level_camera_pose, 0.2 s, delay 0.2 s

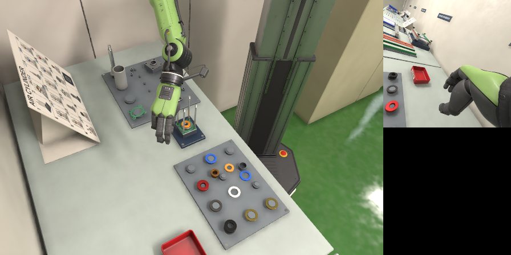R -46 673 533, -5 96 -29, -26 -30 -92, 37, tips 15 21 124, 24 73 125, 6 73 126, -10 40 66. Base. Camera 881, 2 77 64, 100 -3 0
R489668383495596471474470408037t500500500i500500500m500500500r500500500 B500500500

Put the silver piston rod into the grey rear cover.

R481669380483595475451470418038t500499500m500501500
